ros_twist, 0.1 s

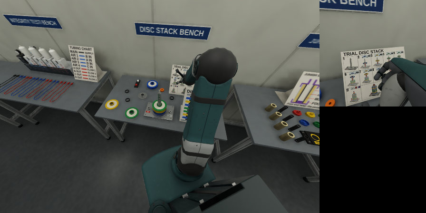R 607 -246 302, 57 24 -79, 39 -92 0, 37, tips 15 11 112, 15 82 114, 6 44 74. Base. Camera 10 146 850, 58 -21 -79, -34 -94 0

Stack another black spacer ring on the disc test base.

twist: {linear: {x: 0.000, y: 0.000, z: 0.000}, angular: {x: 0.00, y: 0.00, z: 0.00}}
gripper: {position: 0.037}
thumb: {thumb_x: 0.000, thumb_y: 0.000, thumb_z: 0.000}
index: {index_x: 0.000, index_y: 0.000, index_z: 0.000}
middle: {middle_x: 0.000, middle_y: 0.000, middle_z: 0.000}
cmd_vel: {linear: {x: 0.233, y: 0.001}, angular: {z: 0.14}}
